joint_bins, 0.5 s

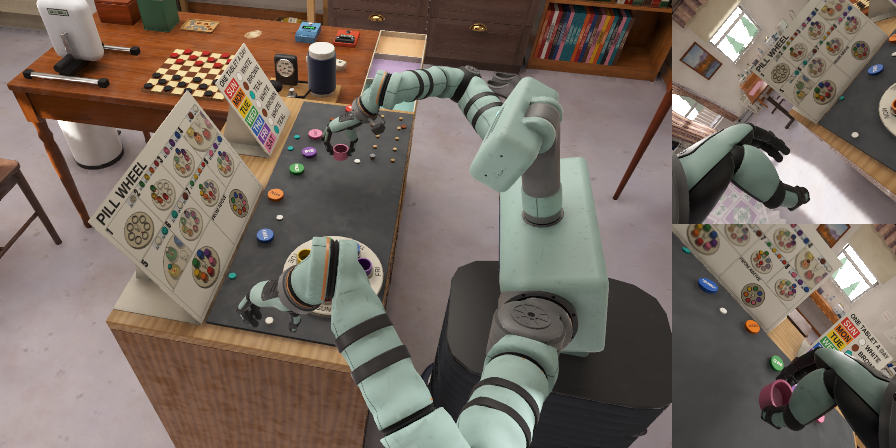R joints 66 85 -25 123 102 -100 83, 534 -282 97, 1 0 -100, 100 2 1, 31, tips 13 16 104, 18 59 105, 3 61 106. L joints 104 99 -53 116 123 -98 73, 510 299 209, 0 0 -100, -100 7 0, 45, tips 13 -11 105, 18 -69 106, 3 -68 105. Torso joints 116. Camera 325 713 881, 15 -68 -72, -98 -22 1

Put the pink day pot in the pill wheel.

191 80 83 157 144 80 199 50 129 132 127 128 126 128 128 128 128 131 129 129 128 131 125 129 144 128 128 128 128 128 128 128 128 128 126
